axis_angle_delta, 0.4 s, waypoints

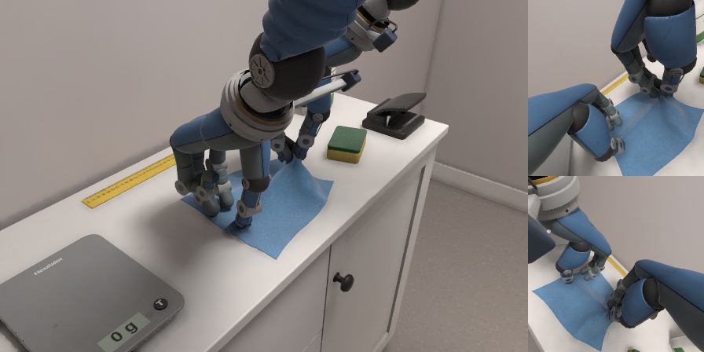R 759 -12 74, 0 0 -100, 93 36 0, 0, tips 27 61 199, 42 84 200, 12 83 200, -19 69 90. L 761 146 28, -1 1 -100, -100 9 1, 33, tips 26 -46 197, 42 -104 200, 11 -104 199, -18 -64 106. Camera 341 564 472, 54 -64 -55, -77 -64 -1

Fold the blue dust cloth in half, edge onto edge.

right position: 0.0 0.0 0.0; thumb: 0.2 2.5 -0.9; index: -0.3 -1.0 -0.4; middle: -0.2 -1.1 -0.5; ring: 0.0 -0.1 0.0
left position: -0.2 0.0 -0.6; gripper: 3.4; thumb: 0.0 0.0 0.0; index: 0.0 0.0 0.0; middle: 0.0 0.0 0.0; ring: 0.0 0.0 0.0
